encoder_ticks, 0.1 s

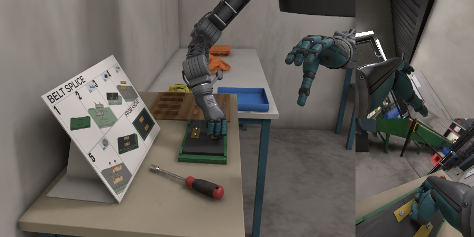R joints 36 25 -63 86 63 -58 -34, 460 -12 24, -6 -8 -100, 18 98 -9, 4, tips 18 33 106, 18 61 108, 6 43 73, -10 40 65. L joints -10 45 -14 130 -44 -52 78, 539 324 299, 79 22 -57, -55 -15 -82, 96, tips 15 12 123, 21 -106 124, 4 -106 125, -13 -107 122. Torso joints 551. Base. Camera 1045 698 479, -49 -78 -39, -84 54 -2
2462,2334,1327,3026,2761,1386,1665,4,18,33,106,18,61,108,6,43,73,-10,40,65,1940,2563,1886,3523,1549,1452,2932,96,15,12,123,21,-106,124,4,-106,125,-13,-107,122,551,0,0,2048

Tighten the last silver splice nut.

2532,2267,1306,2876,2957,1256,1289,5,18,33,106,18,61,108,6,43,74,-10,40,66,1939,2563,1886,3524,1550,1452,2932,96,15,12,123,21,-106,124,4,-106,125,-13,-107,122,551,0,0,2048
